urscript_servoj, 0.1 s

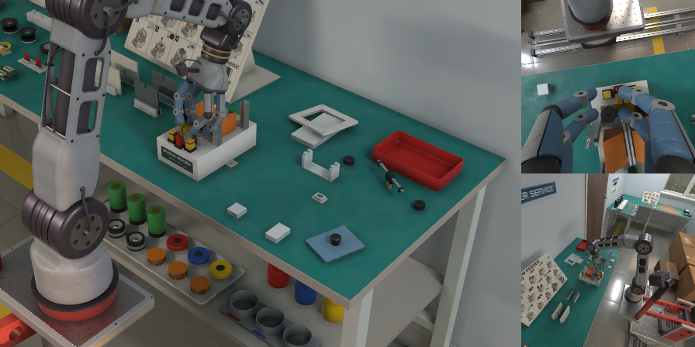R joints 1 9 109 3 84 -83, 679 7 122, -37 6 -93, 15 99 0, 29, tips 18 -23 146, 18 23 146, -18 23 146, -18 -23 146. Torso joints 156. Base. Camera -389 -1053 1100, 62 51 -59, 64 -76 2
servoj([0.0181, 0.1571, 1.9080, 0.0528, 1.4580, -1.4563])
rq_move(196)
set_thumb([0.018, -0.023, 0.146])
set_index([0.018, 0.023, 0.146])
set_middle([-0.018, 0.023, 0.146])
set_ring([-0.018, -0.023, 0.146])
set_torso([0.156])
set_base([0.000, 0.000, 0.0000])

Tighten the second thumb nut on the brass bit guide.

servoj([0.0102, 0.1573, 1.9080, 0.0368, 1.4586, -1.4933])
rq_move(195)
set_thumb([0.018, -0.022, 0.146])
set_index([0.018, 0.022, 0.146])
set_middle([-0.018, 0.023, 0.147])
set_base([0.000, 0.000, -0.0004])
